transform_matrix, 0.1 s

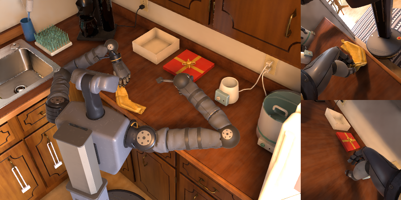R 459 -257 172, 15 3 -99, 96 24 15, 25, tips 15 27 125, 21 67 126, 4 67 125, -13 67 122, -28 69 110. L 478 104 71, 6 8 -100, 57 81 9, 2, tips 15 -34 126, 22 -52 126, 4 -50 126, -13 -47 122, -27 -49 110. Camera -739 -687 1381, 63 32 -71, 40 -91 -5
right matrix: -0.244 0.958 0.149 0.459 0.970 0.242 0.031 -0.257 -0.006 0.152 -0.988 0.172; gripper: 0.025; thumb: 0.015 0.027 0.125; index: 0.021 0.067 0.126; middle: 0.004 0.067 0.125; ring: -0.013 0.067 0.122; little: -0.028 0.069 0.110
left matrix: -0.817 0.574 0.055 0.478 0.577 0.813 0.077 0.104 0.000 0.095 -0.995 0.071; gripper: 0.002; thumb: 0.015 -0.034 0.126; index: 0.022 -0.052 0.126; middle: 0.004 -0.050 0.126; ring: -0.013 -0.047 0.122; little: -0.027 -0.049 0.110

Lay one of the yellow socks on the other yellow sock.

right gripper: 0.026
left matrix: -0.822 0.559 0.111 0.443 0.569 0.807 0.157 0.079 -0.002 0.192 -0.981 0.070; gripper: 0.000; thumb: 0.017 -0.056 0.118; index: 0.020 -0.041 0.122; middle: 0.005 -0.044 0.123; little: -0.028 -0.049 0.110
